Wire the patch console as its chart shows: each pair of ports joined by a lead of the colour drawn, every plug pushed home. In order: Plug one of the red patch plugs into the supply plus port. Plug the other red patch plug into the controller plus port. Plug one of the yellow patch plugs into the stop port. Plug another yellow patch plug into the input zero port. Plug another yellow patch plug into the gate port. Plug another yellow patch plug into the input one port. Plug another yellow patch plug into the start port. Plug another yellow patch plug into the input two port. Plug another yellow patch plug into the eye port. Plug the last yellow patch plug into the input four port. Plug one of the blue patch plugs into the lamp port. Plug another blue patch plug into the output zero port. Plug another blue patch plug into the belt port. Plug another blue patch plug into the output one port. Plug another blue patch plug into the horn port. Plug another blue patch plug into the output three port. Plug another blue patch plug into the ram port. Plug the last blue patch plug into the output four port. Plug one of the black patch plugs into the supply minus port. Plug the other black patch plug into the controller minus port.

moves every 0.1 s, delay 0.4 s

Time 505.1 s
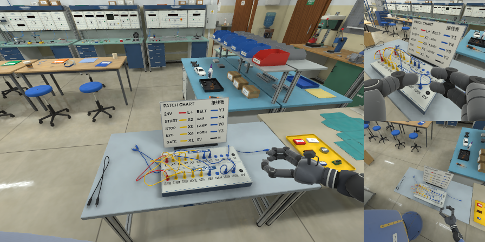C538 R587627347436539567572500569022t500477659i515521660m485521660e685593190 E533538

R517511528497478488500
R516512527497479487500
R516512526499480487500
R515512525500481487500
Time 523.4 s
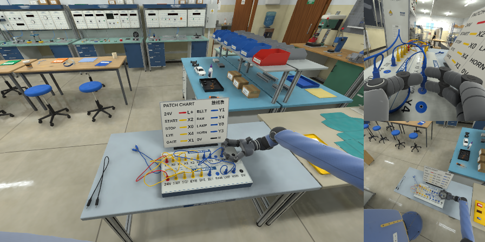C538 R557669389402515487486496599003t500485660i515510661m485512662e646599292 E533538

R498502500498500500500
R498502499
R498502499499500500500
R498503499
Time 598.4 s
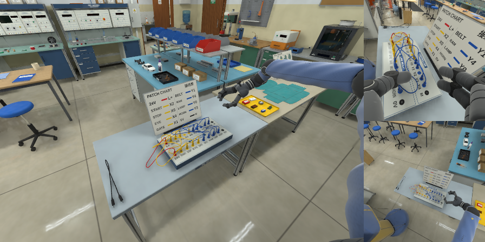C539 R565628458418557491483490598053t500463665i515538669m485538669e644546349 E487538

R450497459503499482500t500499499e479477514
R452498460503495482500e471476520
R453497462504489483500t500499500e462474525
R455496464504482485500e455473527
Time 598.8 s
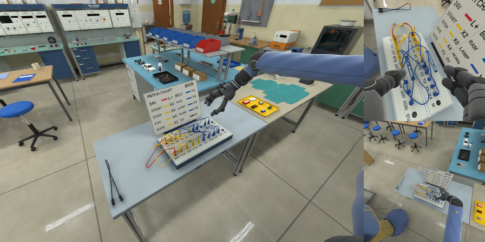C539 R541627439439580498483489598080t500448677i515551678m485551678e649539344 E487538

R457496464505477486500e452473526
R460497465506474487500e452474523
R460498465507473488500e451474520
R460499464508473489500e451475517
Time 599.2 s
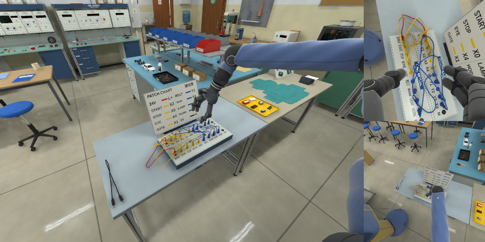C539 R521627422462592498469489594080t500448677i515551678m485551678e638528351 E487538

R460498465509473490500e453475514
R462498466510473491500
R463498466511473493500
R464498466511473495500e461484506
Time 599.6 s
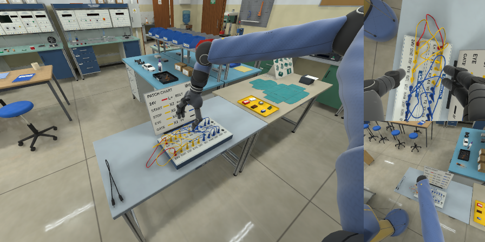C539 R504627407481598497433489574080t500448677i515551678m485551678e618515361 E487538

R466500468511472496500e465486505
R468502471509471498500e473491504
R472503474506471500500e483499504
R477506479502470500500e492504504
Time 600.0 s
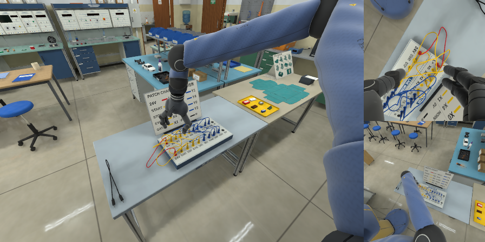C539 R488627393492599509408490538080t500448677i515551678m485551678e597505366 E487538

R480508483500469501500e496507504
R481508485500469501500
R481507484500469501500
R481508484500469500500
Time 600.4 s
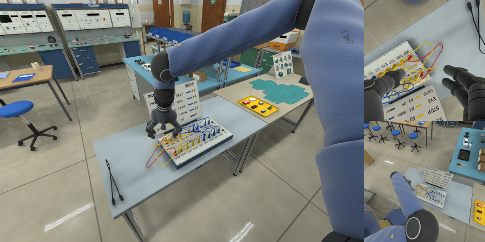C539 R475628381489598517401490493080t500448677i515551678m485551678e584500368 E487538

R482508484500469500500e492507504
R482509484500469500500e490505504
R481509483499468501500e487505504
R480508484499468501500
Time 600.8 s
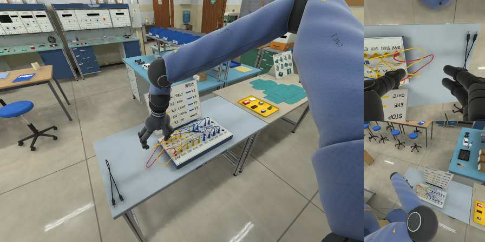C539 R468632375483598511412490453080t500448677i515551678m485551678e580502370 E487538

R481508484500468500500
R481509484500469500500
R481509483500469500500e476503504
R480508484500469501500e472500502
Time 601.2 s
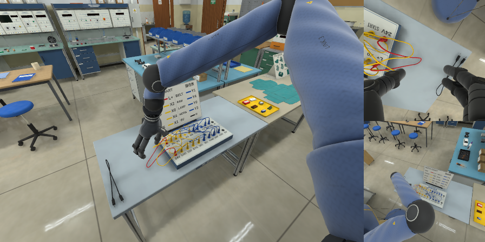C539 R459637368480598500450490414080t500448677i515551678m485551678e574503372 E487538

R479508484500469501500e469500501
R479509484500469500500e465500500
R479509484500469500500
R480508484500468500500
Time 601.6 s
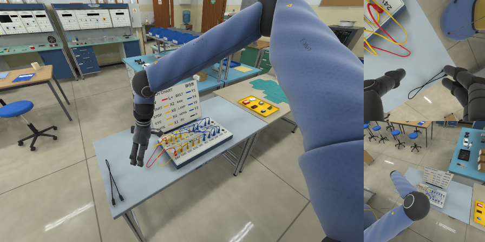C539 R451641361482598491496490401080t500448677i515551678m485551678e563505373 E487538

R481509483500469500500
R480509483500469500500e458496493
R480508484500469500500e456494490
R481508484501469500500e456495489
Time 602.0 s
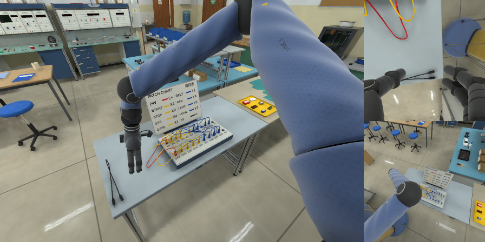C539 R442646354489598483543490410080t500448677i515551678m485551678e548504373 E487538

R481509482500468500500e456496488
R480508482500469501500e455496485
R480508482500469500500
R480508482501469500500
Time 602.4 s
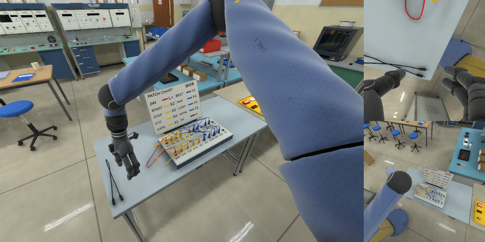C539 R434650347498598480580489441080t500448677i515551678m485551678e529501370 E487538

R481508482501469500500e459504484
R482509483500469500500e470518494
R482511483500470500500e472524497
R484517485500473501500e474528499
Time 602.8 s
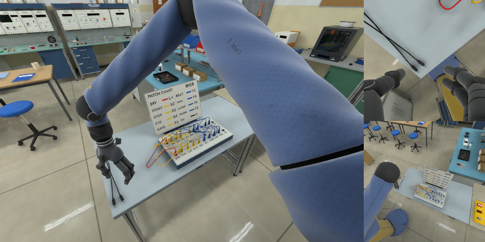C539 R426654340508598481598490485080t500448677i515551678m485551678e509499363 E487538

R487523488500478500500e479536504
R491529491501486500500e487546510
R495532494501492500500e494550513
R499527497e498537510
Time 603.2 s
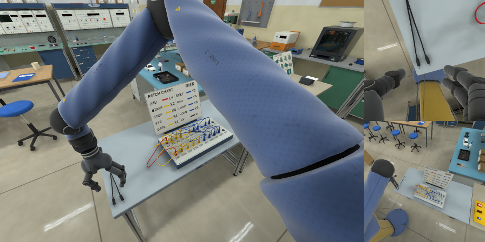C539 R419658334514598485596490526080t500448677i515551678m485551678e494504358 E487538

R501518499e499520505
R501508498
R500502498
hold
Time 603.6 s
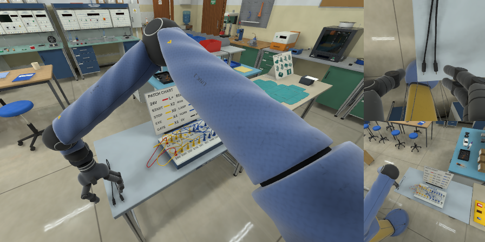C539 R415672330518598489587490549080t500448677i515550678m485550678e487522361 E487538

hold
hold
hold
R501499500
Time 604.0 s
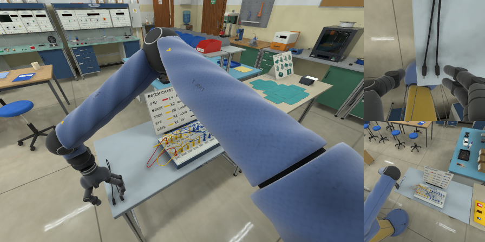C539 R415676330517598490587490549080t500448677i515550678m485551678e486527362 E487538

R502499500
hold
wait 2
Rt500508495i500492495m500492495
Rt500512489i500488488m500488488
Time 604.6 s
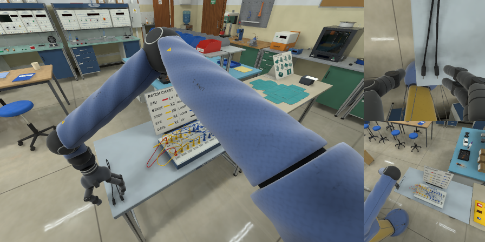C539 R416676330517598490587490549080t500448677i515550678m485551678e487527363 E487538

Rt500512486i500487484m500487484
Rt500512487i500489487m500489487
Rt500509492i500489493m500489493
Ri500490498m500489498
Ri500489499m500489499
Rt500502500i500494500m500495500
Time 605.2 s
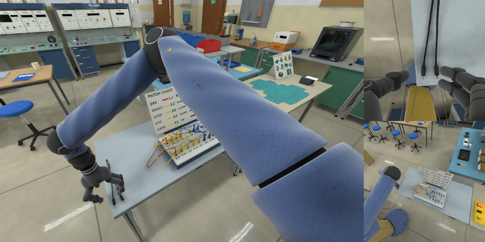C539 R416676330517598490587490549056t500459667i515538667m485538667e487527363 E487538

Rt500505500i500495500m500496500
Rt500507500i500498500m500498500
hold
Rt500504500
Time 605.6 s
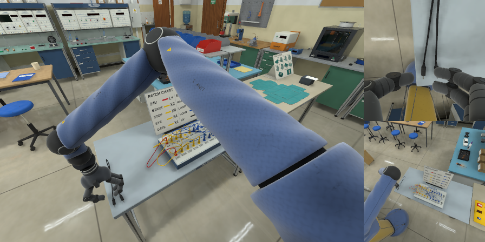C539 R416676330517598490587490549034t500469659i515526660m485525660e487527363 E487538

Rt500500499i500499499m500499499
Rt500502499i500497499m500497499
R501501499t500500499i500499500m500499500
R501505498500499500500t500502500i500498500m500498500e502512504
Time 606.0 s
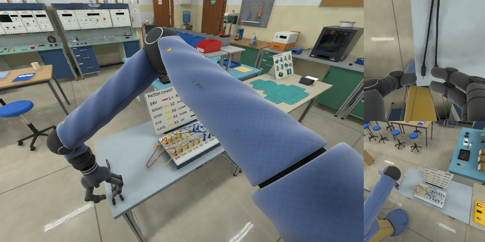C539 R416676330517598490587490549024t500475659i515521660m485521660e487527363 E487538

R502511498t500501501i500501501m500501501e504522507
R503516498500499500500i500501500e503526507
R502518498e500522504
R501518498501499500500i500501500m500501500
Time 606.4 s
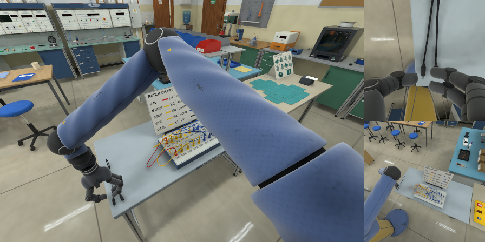C539 R416676330517598490587490549021t500476658i515520660m485520659e487528363 E487538

R501515498
R500509499
R500505499
hold
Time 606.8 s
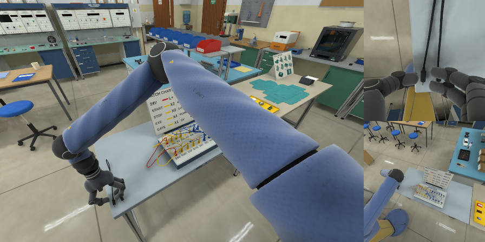C539 R417683330517598489586490550021t500477659i515520660m485520660e488537365 E487538

R500501500
hold
Rm500501500
Ri500501501
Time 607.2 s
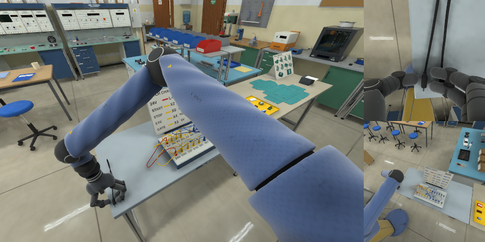C539 R417688330518598490586490551020t500478658i515520660m485521660e487540365 E487538

R500499499
R500495499
R500488500
R500480500
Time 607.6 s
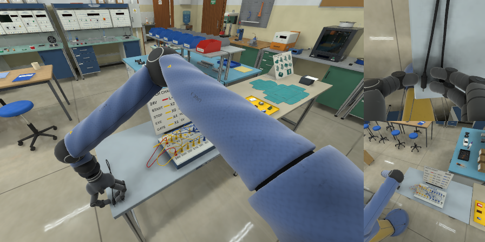C539 R417688330518598490586490551020t500478658i515520660m485521660e487540365 E487538

R500479499
R500484498
R499490499499501500500
R499495500
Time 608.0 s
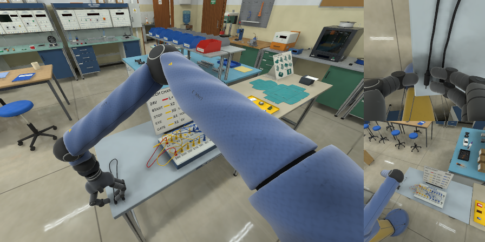C539 R417685330518598490586490551021t500477659i515521660m485521660e487538365 E487538

R500498500500500500500
hold
hold
R496498496500500505500t500493500i500507500m500507500
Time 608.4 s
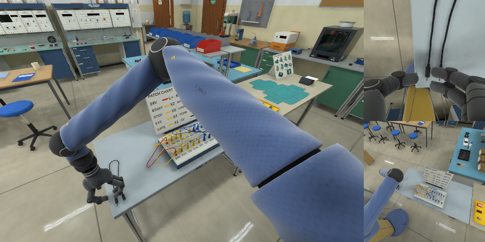C539 R417678330517598490586490550021t500477659i515521661m485521660e489534365 E487538

R492498494500500510500t500486502i500516503m500516504
R490500491500500515500t500484509i500523516m500523516
R489502489500500517500t500478517i500523517m500523517
R493505492499500512500
R497507497499500506500
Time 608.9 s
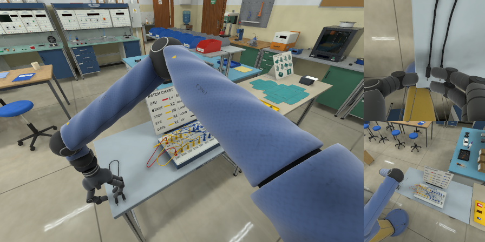C539 R416678329514598490586493550024t500476659i515522661m485522660e491534366 E487538

R503505501
R507502503
R508500504t500499500
R506499503t500499500
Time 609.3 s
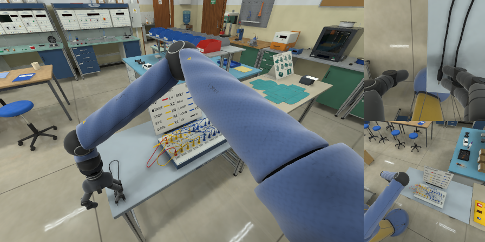C539 R411679326495599489586510550074t500452674i515549677m485549677e501538372 E487538

R503499502
hold
hold
hold
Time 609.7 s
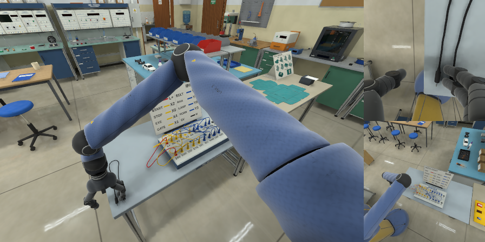C539 R413681327493599489586512550079t500449676i515550678m485550678e505539373 E487538

hold
hold
hold
hold
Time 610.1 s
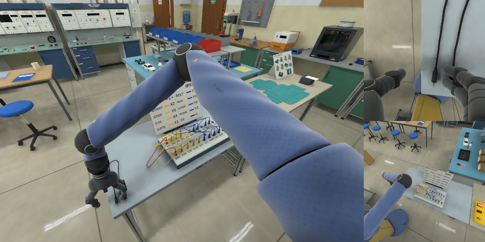C539 R414681328493599489586512550080t500448677i515550678m485550678e506539374 E487538

Rt500508493i500492493m500491493
Rt500512488i500488488m500488488
Rt500512486i500487484m500486484
Rt500512488i500488488m500488489
Ri500489494m500489494
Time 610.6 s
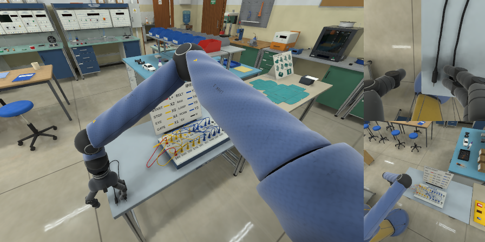C539 R414681328493599489586512550079t500449676i515550678m485550678e506539374 E487538

Ri500490498m500490498
Rt500503499i500494499m500494499
Rt500503500i500494500m500494500
Rt500506501i500495500m500495500
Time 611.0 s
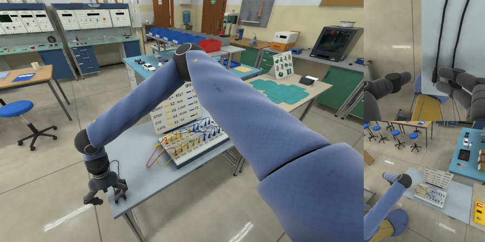C539 R414681328493599489586512550045t500465661i515533661m485532661e506539374 E487538

Rt500506500i500496500
hold
Rt500504500
Rt500500499i500499499m500499499
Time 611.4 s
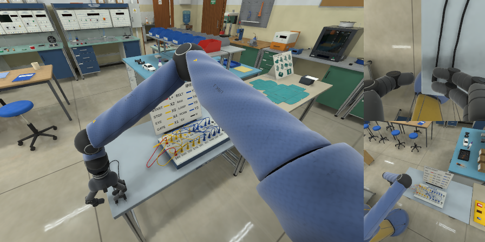C539 R414681328493599489586512550032t500470659i515524660m485524660e506539374 E487538

Rt500502499i500497499m500497499
R500500499501500499500t500500499i500499500m500499500
R500501499501500497500t500503499i500498499m500498499
R500502499500500494500t500501501i500501501m500502501
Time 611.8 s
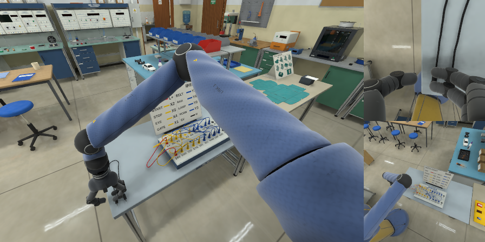C539 R414681328493599489586512550023t500476659i515521660m485521660e506539374 E487538

R501504500500500491500t500501501i500501500m500502500
R502506501501500489500
R502507501501500489500i500501500m500501500
R501507501501500490500
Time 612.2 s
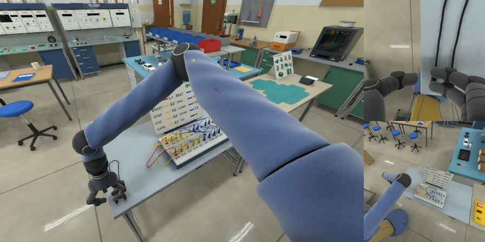C539 R415682328496599490586509550020t500477658i515519659m485519659e504539373 E487538

R501507501501500492500
R501506500500500494500
R501505500
R501505500
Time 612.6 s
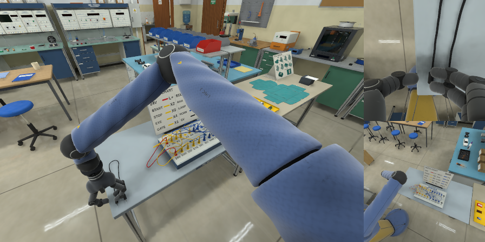C539 R416685329511599490586496550021t500477659i515521660m485521660e494539369 E487538

Ri500502503m500503503
Ri500503504
Ri500504504m500504504
Ri500505505m500505505
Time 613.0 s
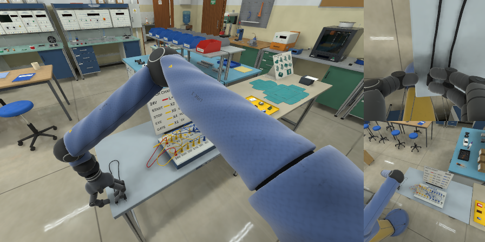C539 R416686330518598490586490550019t500477659i515519658m485519658e487540366 E487538

Rm500506505
Ri500506505
R502503500i500506505m500507505
R501500499i500507505
R501495499i500507505m500507505
R501489499
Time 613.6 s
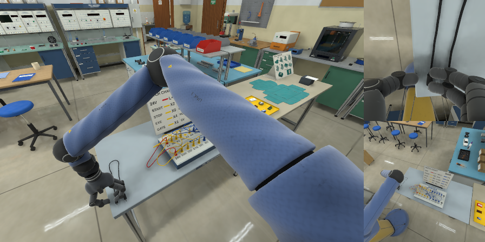C539 R416686330518598490586489550019t500477659i515519658m485519658e487540365 E487538

R501483499i500502502m500501500
R501480498i500497498m500497497e504485500
R500483498i500496497m500496497
R499488499i500496497
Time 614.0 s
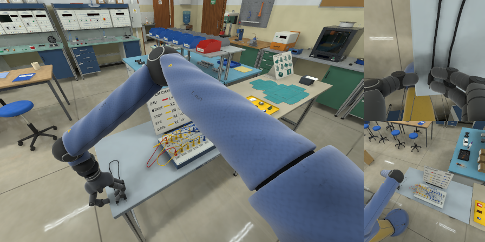C539 R416685330518598490586489550023t500477659i515522661m485523662e487539365 E487538

R499493500m500498499
Ri500499499
hold
hold
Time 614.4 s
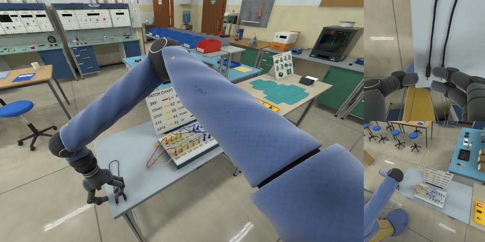C539 R417678329517598490586490550023t500477659i515523662m485523661e489534365 E487538

R503502500501501499500
R505507501501501498500
R506513503501501497500
R506517504502502496500
